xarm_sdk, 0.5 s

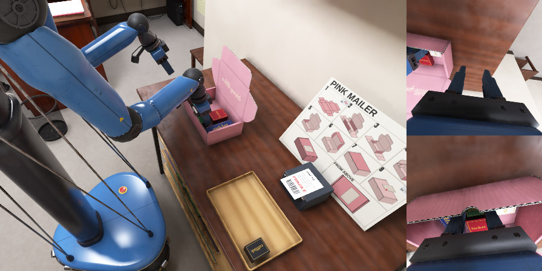R 512 2 30, 23 0 -97, 1 100 0, 45. L 442 224 158, 43 0 -91, 1 100 0, 40. Base. Camera 172 -641 764, 30 58 -76, 90 -43 3
right.set_servo_cartesian([511.8, 1.9, 29.8, 179.9, 13.6, 179.4])
right.set_gripper_position(404)
left.set_servo_cartesian([442.3, 223.8, 157.7, 179.8, 25.2, 179.4])
left.set_gripper_position(360)
base.move(0.0, 0.0, 0.0)

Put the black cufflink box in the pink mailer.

right.set_servo_cartesian([513.4, -64.2, 111.9, 180.0, 12.7, 179.7])
right.set_gripper_position(485)
left.set_servo_cartesian([442.2, 223.7, 157.9, 179.7, 25.2, 179.5])
base.move(-0.1, 0.0, 0.0)
